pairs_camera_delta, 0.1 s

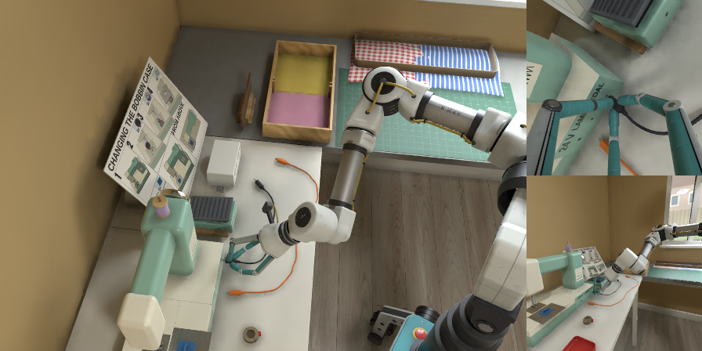R -81 220 1327, -67 40 62, 74 47 49, 8, tips 0 -8 196, 11 6 198, -9 5 198. Base. Camera 1982, 1 -61 -79

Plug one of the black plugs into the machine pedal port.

position x=-6 y=+0 z=+1 rotation rx=+0.1 ry=+0.1 rz=+0.1 grip=-8 thumb thumb_x=+0 thumb_y=+7 thumb_z=-2 index index_x=-22 index_y=-10 index_z=-9 middle middle_x=+20 middle_y=-7 middle_z=-8 | base forward=+0 left=+0 turn_left=+0.0
